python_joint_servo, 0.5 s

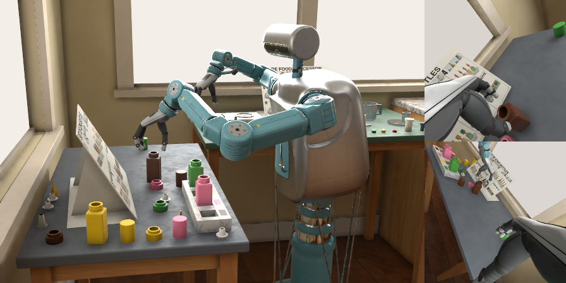R joints 105 94 -68 130 -79 73 -171, 399 -336 182, 0 0 -100, 87 50 0, 96, tips 15 -12 123, 21 106 124, 4 106 125. L joints 87 23 -58 90 50 -87 39, 618 82 125, -1 0 -100, -96 28 0, 58, tips 15 -10 124, 22 -82 126, 4 -83 125. Torso joints 230. Base. Camera 605 1711 588, -11 -96 -26, -99 11 1
right.servo_j([1.830, 1.634, -1.195, 2.267, -1.383, 1.268, -2.982])
right.gripper.move(0.096)
right.move_thumb(0.015, -0.012, 0.123)
right.move_index(0.021, 0.106, 0.124)
right.move_middle(0.004, 0.106, 0.125)
left.servo_j([1.510, 0.393, -1.017, 1.570, 0.880, -1.521, 0.686])
left.gripper.move(0.058)
left.move_thumb(0.015, -0.010, 0.124)
left.move_index(0.022, -0.082, 0.126)
left.move_middle(0.004, -0.083, 0.125)
torso.move(0.230)
base.move(0.000, 0.000, 0.000)

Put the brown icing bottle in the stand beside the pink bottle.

left.servo_j([1.439, 0.397, -1.053, 1.601, 0.783, -1.501, 0.780])
